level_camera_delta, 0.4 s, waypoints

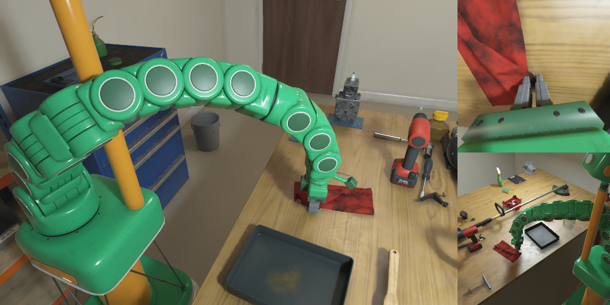R 217 687 648, 0 100 7, -21 7 -98, 13. Camera 1460, -4 58 81, 100 6 0

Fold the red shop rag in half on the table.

R501501505501500501492
